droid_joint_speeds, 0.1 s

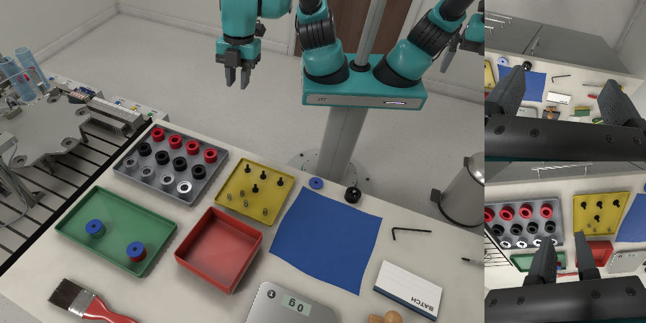R joints 5 12 98 -23 62 18, 547 -451 246, 13 -3 -99, 25 97 1, 26. L joints -33 27 84 -17 80 17, 574 56 319, 0 0 -100, 35 94 0, 94. Camera 1213 -367 731, -64 -8 -76, -10 100 -2

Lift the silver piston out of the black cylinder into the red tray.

[-0.31, 0.05, 0.41, -0.27, -0.60, 0.49, 0.73, 0.00, -0.01, 0.01, 0.00, 0.00, 0.00, 0.00]
